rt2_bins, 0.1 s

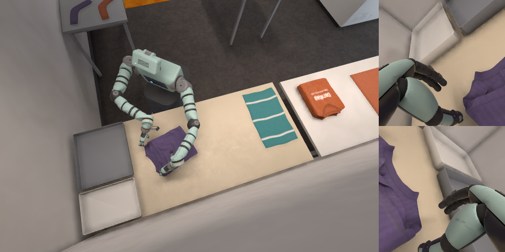R 581 132 96, 7 -1 -100, 100 -7 7, 61, tips 12 2 104, 18 76 105, 3 76 105. L 708 376 125, -1 0 -100, -86 52 1, 45, tips 13 -11 105, 18 -68 106, 4 -68 105. Base. Camera 781 554 1430, -32 -12 -94, -42 91 3

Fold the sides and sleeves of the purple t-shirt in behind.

0 131 130 126 129 131 123 55 128 128 128 128 128 128 128 128 128 130 127 123 129 129 129 96 128 129 128 128 128 128 128 128 128 128 128 128
